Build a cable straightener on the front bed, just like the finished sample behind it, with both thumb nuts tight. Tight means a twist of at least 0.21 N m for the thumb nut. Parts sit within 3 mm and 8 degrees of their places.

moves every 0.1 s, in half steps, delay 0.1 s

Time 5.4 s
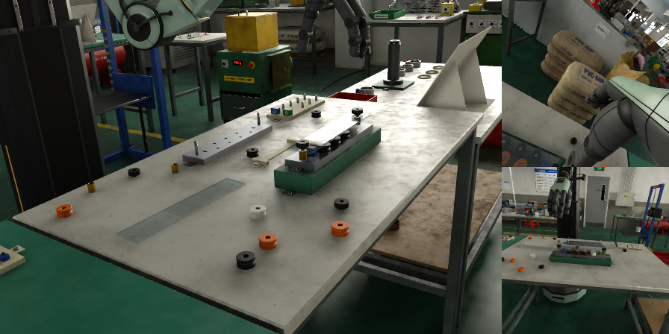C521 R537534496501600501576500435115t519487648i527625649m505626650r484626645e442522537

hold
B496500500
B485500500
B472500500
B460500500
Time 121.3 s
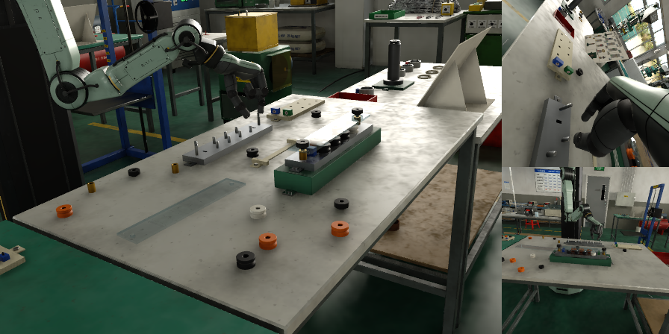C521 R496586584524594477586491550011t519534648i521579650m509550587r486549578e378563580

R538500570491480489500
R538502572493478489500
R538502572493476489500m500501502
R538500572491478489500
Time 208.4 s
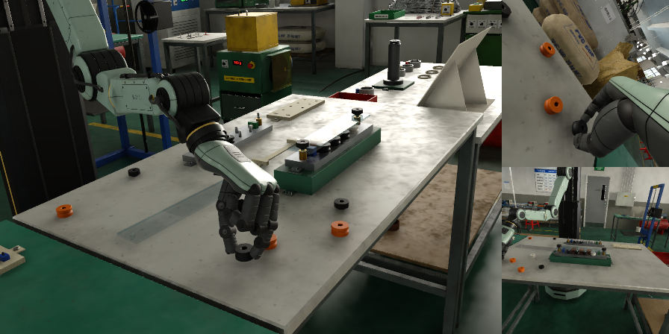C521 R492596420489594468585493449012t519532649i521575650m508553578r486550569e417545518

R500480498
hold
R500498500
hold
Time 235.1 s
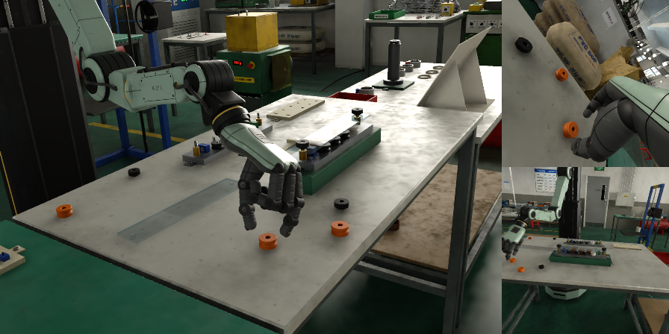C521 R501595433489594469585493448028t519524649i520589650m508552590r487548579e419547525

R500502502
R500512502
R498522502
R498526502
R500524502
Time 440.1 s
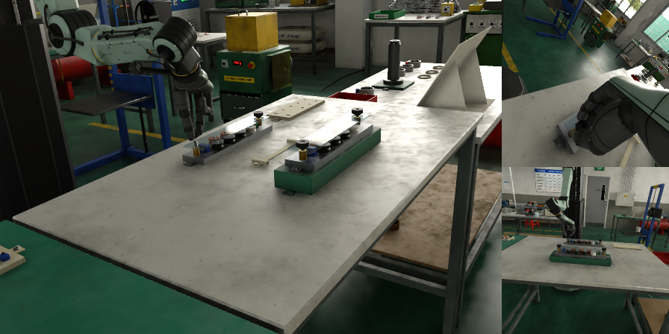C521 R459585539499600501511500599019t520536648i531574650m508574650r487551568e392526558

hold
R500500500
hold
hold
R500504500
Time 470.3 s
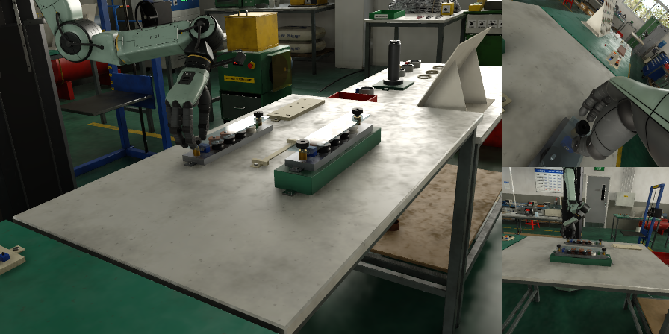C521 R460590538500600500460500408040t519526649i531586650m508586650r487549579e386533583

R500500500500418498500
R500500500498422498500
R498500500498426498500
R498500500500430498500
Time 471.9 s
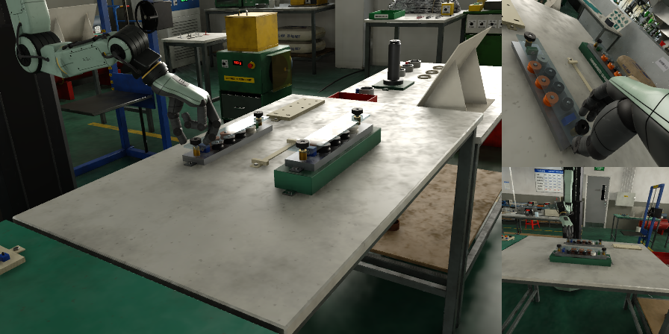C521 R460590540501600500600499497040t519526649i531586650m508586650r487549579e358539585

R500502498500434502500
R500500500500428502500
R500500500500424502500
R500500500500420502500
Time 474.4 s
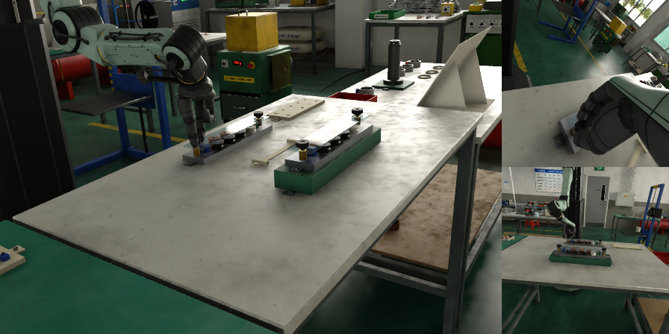C521 R460590540500600500503500600021t519534649i531576650m509573651r487549579e395524558

Rt501516496i499492498m499495497r500500496
R500500498500506500500t501512497i499494499m500496498
R500500500500518500500t501512497i499493498m500495498r500500497
R500500500500532500500m500494498r500500497
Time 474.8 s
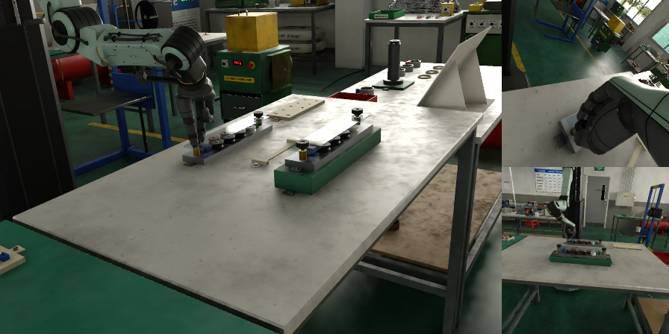C521 R460590539499600500507500600018t519537649i531575650m508574650r487549576e394525558

R500500500500546500500r500500497
R500500500500558498500t502512497r500500497
R498500500500562498500t502514496i498492498m500493497r500501497
R498500500500562500500t502516496r500501497
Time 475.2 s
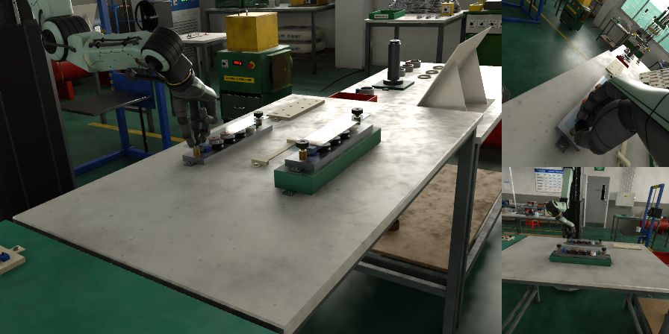C521 R460590539500600500544500590018t519537649i531574650m508573650r487549572e386529562

R500500500500560500500r500501497
R500500500500560498500t503516495i499491497
R500500500500562498500m499493497r500501498
R500500500500562500500
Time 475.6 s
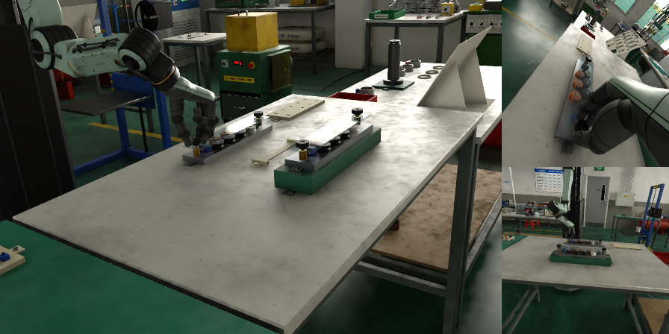C521 R460590539500600501580500560017t519537649i531574650m509573650r487550569e374535570

R500500500500560500500
R500500500498560498500
R500498500498560498500
R500498500500560500500
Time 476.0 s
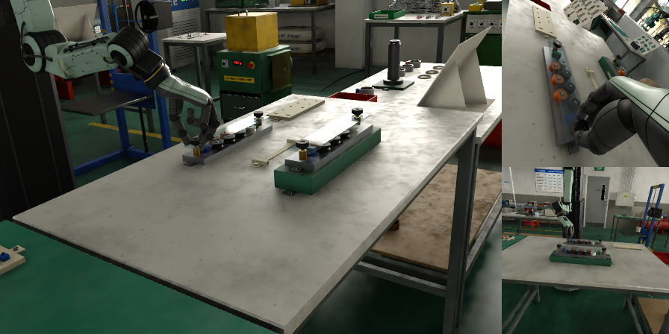C521 R460590539500600501599500517017t520537649i532574650m508573650r487551568e364538579

R500498500500558500500
R500498502498556498500
R500500502498554498500
R500498500500554500500
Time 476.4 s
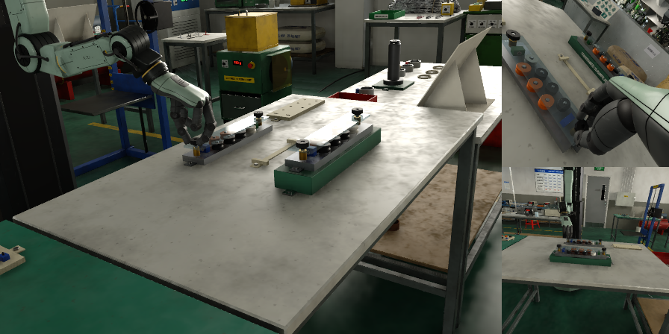C521 R460590539501600501596499472017t520537649i532574650m508573650r487551568e356540586

R502498500500554500500
R502500500500554500500
R500500500500554500500
R500498500500554500500
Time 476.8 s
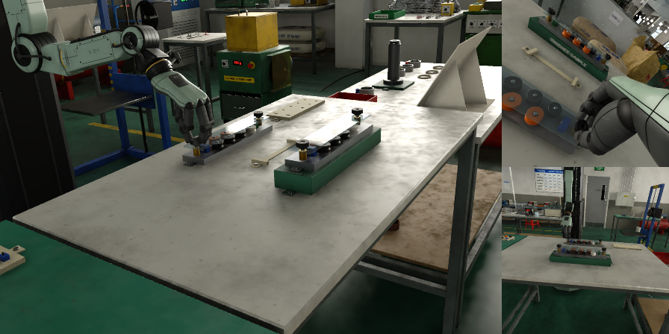C521 R460590539501600501576500435017t520537649i532574650m508572649r487551568e354540588

R502498500500556502500
R502500500500560502500
R500498500500562500500
R500498498500560500500
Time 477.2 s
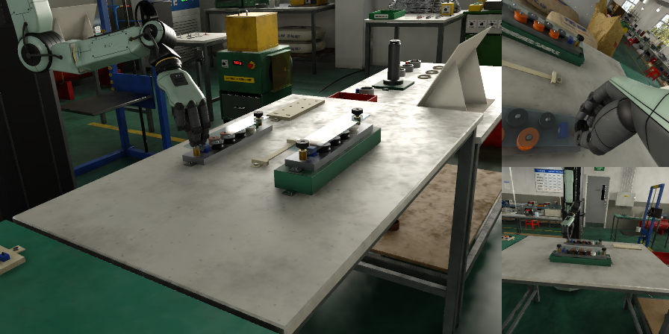C521 R460590539502600500541499409017t520537648i532573650m508572649r487551568e359539587

R500500498500560502500
R502498500502562502500
R502498500502562502500
R500500498502562502500
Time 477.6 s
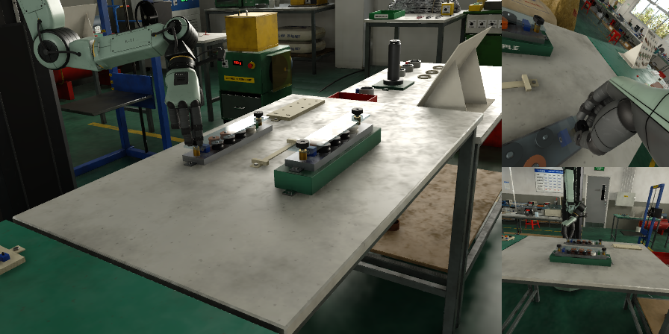C521 R460590538502600500495500400017t519537648i532573650m508572649r487551568e370538586

R500500498500562502500
R500500498500562504500
R500500498502558502500
R500498498502546502500
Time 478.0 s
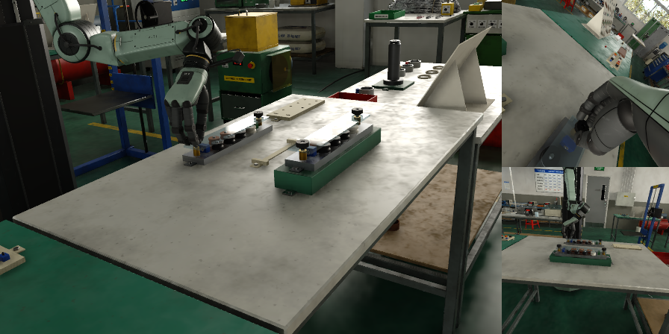C521 R460590538502600498450499414017t519536648i531573650m508572649r487551568e384534584

R500498498502530502500
hold
hold
R500500498502500502500t502514496i498493498m500496498r500501500
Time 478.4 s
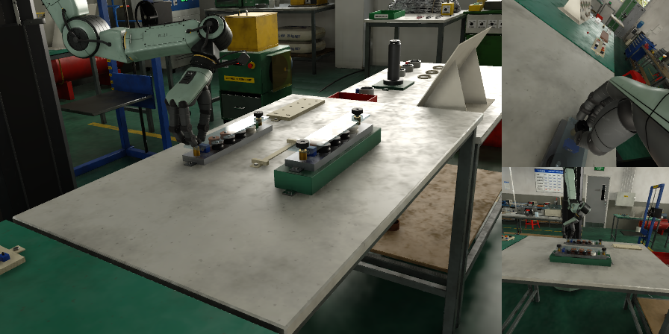C521 R460590538501600498435500424017t519536648i531573650m508572649r487551568e392531582

Rt501506499i499497499m500498499
R500500500t500499500i500501500m500501500r500499500
R500500500502500500500r500499500
Ri500501500m500501500
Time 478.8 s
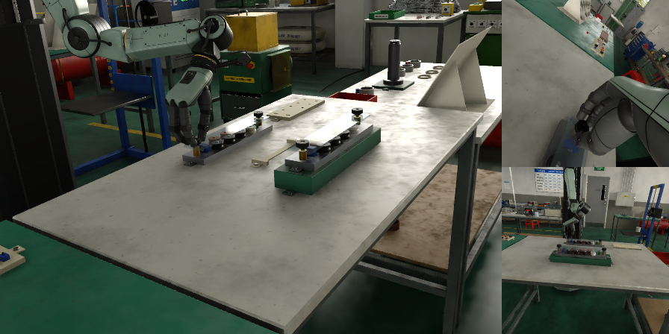C521 R460590538501600499435500424020t518535649i531574650m507573650r487551568e392531582

Rt500499500m500501500
Rt500498500i500502500m500502500
Rt501494500i500507500m500508500r500499502
Rt501492500i500511500m500513500r500499506
Rt501494500m501510500r500499506
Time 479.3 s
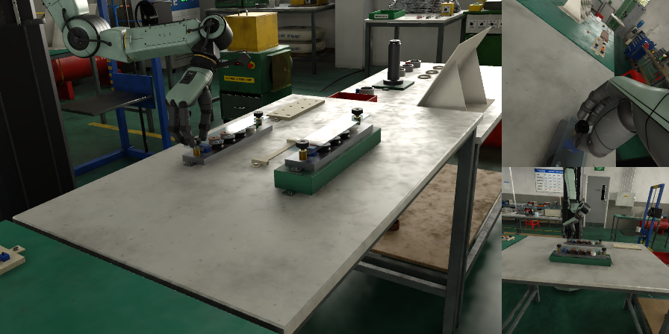C521 R460590538501600499435500424029t519531649i531579650m507579650r487550569e392531582

Ri499504500m501504500r500499507
Rr500499506
Rr500499505
hold
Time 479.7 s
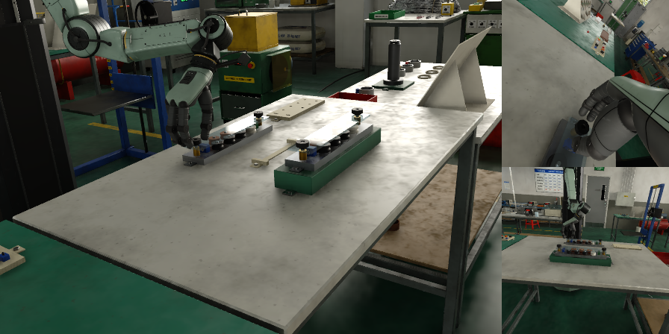C521 R460590538501600499435500424040t519526649i531585650m508586650r487548577e392531582

Rt500501500
R500500500500486500500r500500501
R500500500500468500500
R498500500500446500500
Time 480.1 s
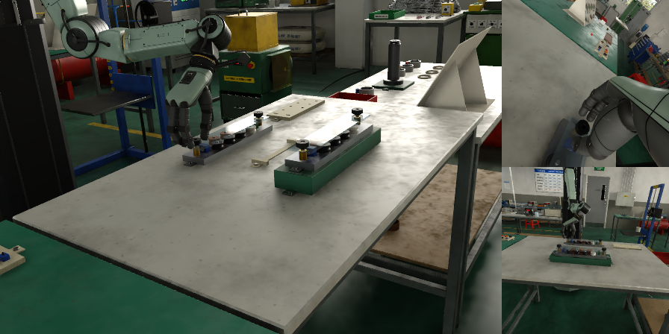C521 R460590538501600500441500419039t519527649i531585650m508586650r487548580e391531582

R498500500500428500500
R498500500500420498500
R498500500498418498500
R500500500498422498500
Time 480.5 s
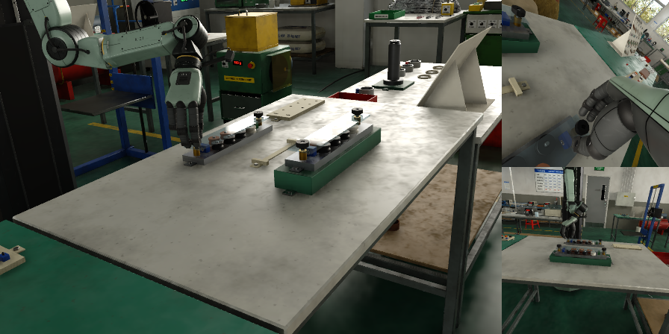C521 R460590538501600501492501400039t519527649i530585650m508586650r487548580e376537585

R500500500500426498500
R500500500500432498500
R498500500500438498500
R498500498500440498500
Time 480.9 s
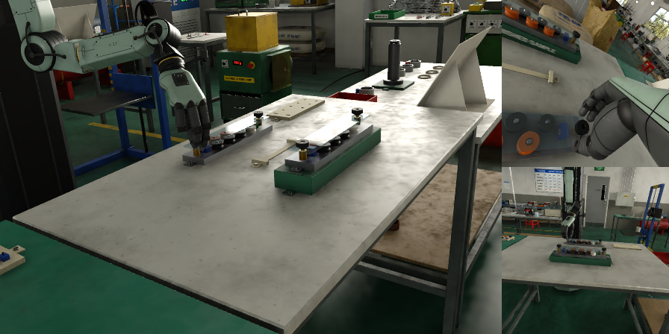C521 R461590539500600500546500411039t519527649i530585650m508586650r487548580e361539587

R500500498500442498500
R500498500500446498500
R500500500500448498500
R500500500500448498500
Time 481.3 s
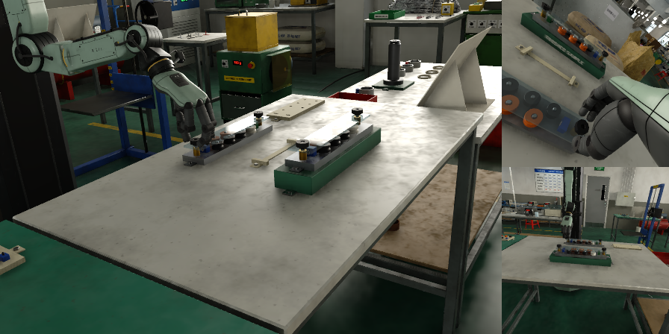C521 R460590539500600500579500439039t519527649i530585650m508586650r487548580e355540588

R500500500502448498500
R500500500502448500500
R500500498500448500500
R500500498500444500500
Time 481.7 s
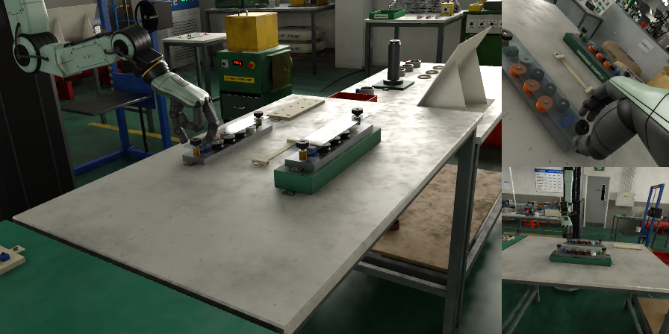C521 R461590539501600500597499476039t519527649i530585650m508586650r487548580e356540587

R500500500500442500500
R502500500500438500500
R500502500502432502500
R500500498502428502500
